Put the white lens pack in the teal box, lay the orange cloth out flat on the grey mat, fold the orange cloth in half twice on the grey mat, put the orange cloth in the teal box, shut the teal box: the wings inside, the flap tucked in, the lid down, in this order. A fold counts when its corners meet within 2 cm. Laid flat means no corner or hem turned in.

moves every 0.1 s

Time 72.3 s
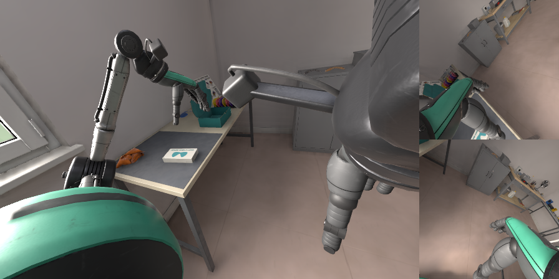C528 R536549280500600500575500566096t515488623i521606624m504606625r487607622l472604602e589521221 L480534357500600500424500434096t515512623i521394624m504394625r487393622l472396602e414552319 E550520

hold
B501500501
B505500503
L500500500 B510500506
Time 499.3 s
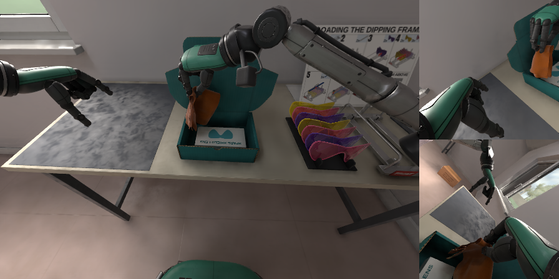C548 R487551338474591532406468514000t516535626i525549625m506550626r490543556l478542550e591542281 L426555329527594519476526406061t515505625i515402626m507457574r490460566l479461559e377558230 E503534

R504511496500498501500
R505511497500498501500
R505511498500498501500
R506512499499498501500e507504495
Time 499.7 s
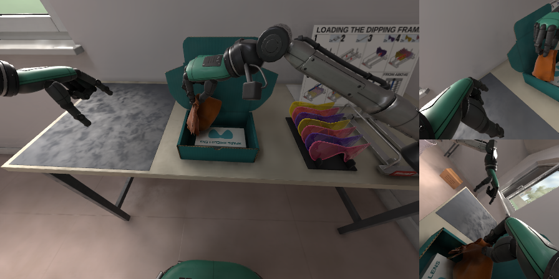C548 R489556337472591531406467511000t516535626i525549625m506550626r490543556l478542550e594545279 L426555329527594519476526406061t515505625i515402626m507457574r490460566l479461559e377558230 E503534

R507512498500498501500
R508510498500498500500
R508508498500498500500
R509506498
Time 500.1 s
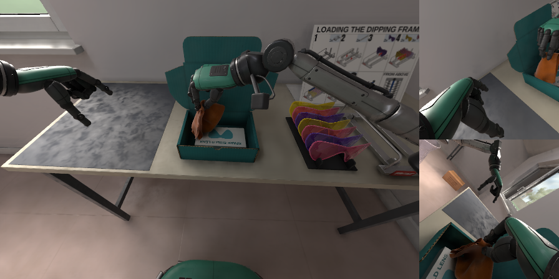C548 R493561336470591530406466509000t516535626i525549625m506550626r490543556l478542550e597547276 L426554329527594519476526406061t515505625i515402626m507457574r490460566l479461559e377557230 E503534

R509505497500499500500
R511505497
R511506497500499500500
R512505497
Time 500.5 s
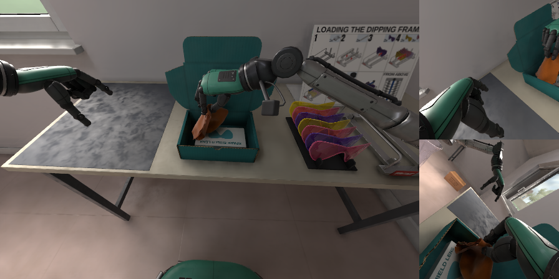C548 R497563335470591530406466508000t516535626i525549625m506550626r490543556l478542550e600549273 L426555329527594519476526406061t515505625i515402626m507457574r490460566l479461559e377557230 E503534

R512505497500498500500
R512505497
R511505497
R511506497499499499500
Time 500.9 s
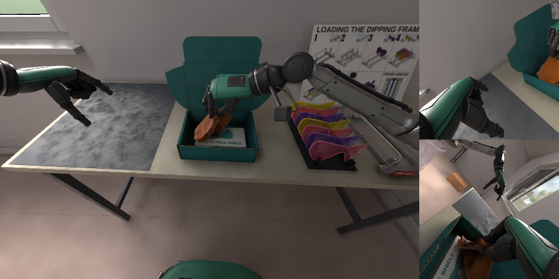C548 R502566334469590529406466506000t516535626i525549625m506550626r490543556l478542550e603550270 L426555329527594519476526406061t515505625i515402626m507457574r490460566l479461559e377557230 E503534

R510507497
R510507497500500499500
R511507497500500499500
R510507497500499498500
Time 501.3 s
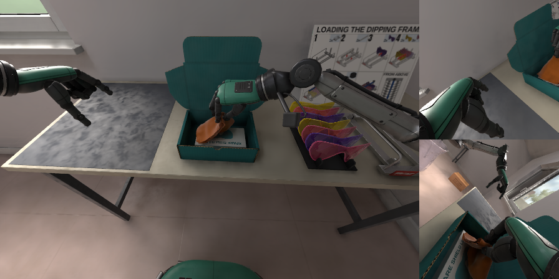C548 R507569332470591529406467505000t516535626i525549625m506550626r490543556l478542550e606551267 L426555329527594519476526406061t515505625i515402626m507457574r490460566l479461559e377557230 E503534

R509507497
R507507497
R507506497
R506505498500500499500
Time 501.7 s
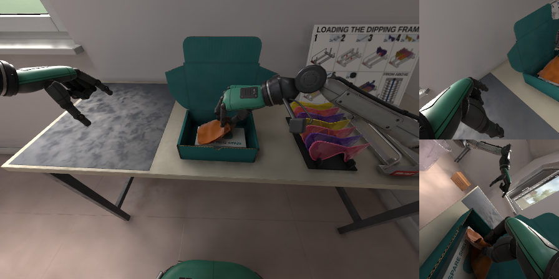C548 R510572331471591528405469505000t516535626i525549625m506550626r490543556l478542550e608552264 L426555329527594519476526406061t515505625i515402626m507457574r490460566l479461559e377558230 E503534

R504504498
hold
hold
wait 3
R501501500
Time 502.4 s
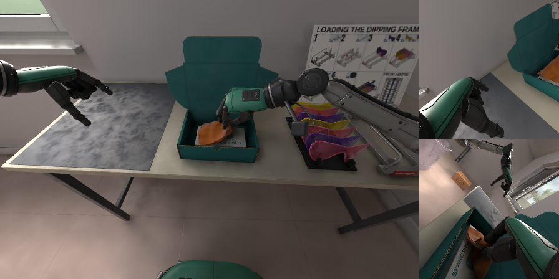C548 R511573331472592528405470505000t516535626i525549625m506550626r490543556l478542550e609552264 L426555329527594519476526406061t515505625i515402626m507457574r490460566l479461559e377557230 E503534

R502502499
R503503498500500499500
R503504498
R503505498
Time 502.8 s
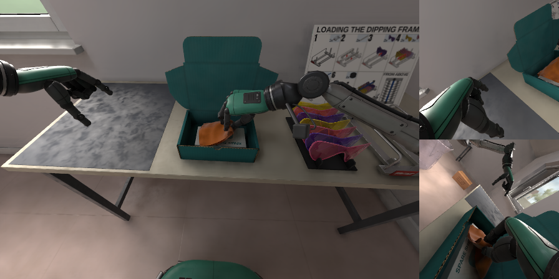C548 R513575330473592529405470505000t516535626i525549625m506550626r490543556l478542550e610552263 L426555329527594519476526406061t515505625i515402626m507457574r490460566l479461559e377557230 E503534

R503505499500499499500
R503504499
R502504499500500499500
R502504499
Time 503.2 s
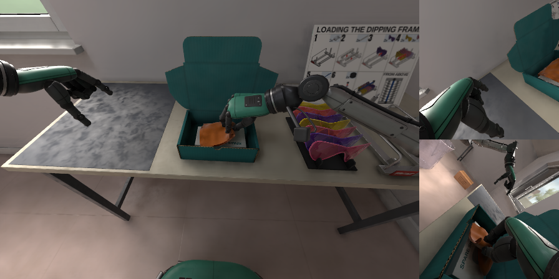C548 R514577330474592528404472504000t516535626i525549625m506550626r490543556l478542550e610553262 L426555329527594519476526406061t515505625i515402626m507457574r490460566l479461559e377557230 E503534

R502505499500500499500
R503505500
R503505500500500499500e501497499
R502505499500500499500
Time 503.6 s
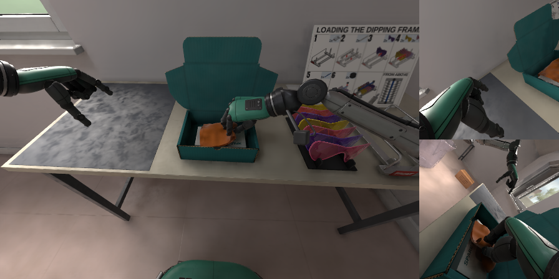C548 R515580330475593528404473504000t516535626i525549625m506550626r490543556l478542550e611553261 L426555329527594519476526406061t515505625i515402626m507457574r490460566l479461559e377558230 E503534

R502504499500500498500
R502505499
R502504500500500499500
R502505499500500499500
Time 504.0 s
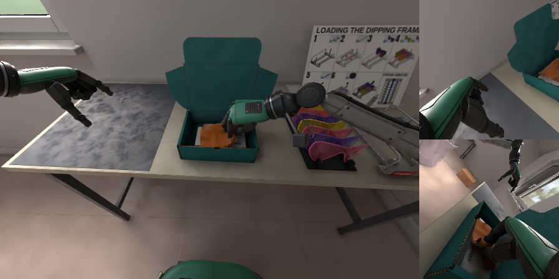C548 R516582330477593528403475504000t516535626i525549625m506550626r490543556l478542550e611553261 L426555329527594519476526406061t515505625i515402626m507457574r490460566l479461559e377558230 E503534

R501504499500500499500
hold
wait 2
Rt500515495i498495498m500494497l500500501
Rt500502498i500507501m500507499r500498502l501499503
